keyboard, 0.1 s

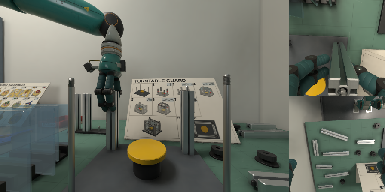R 451 -256 71, 0 100 0, -100 0 10, 126, tips 0 -75 146, 12 74 147, -12 74 147. L -98 29 291, 1 100 1, 11 -1 99, 22, tips 0 19 144, 12 -19 146, -12 -19 146. Base. Head 6 0. Camera 173, 0 0 100, 100 0 0

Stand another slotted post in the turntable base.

L> z30 thumb 0 10 1 index 0 -7 1 middle 0 -7 1
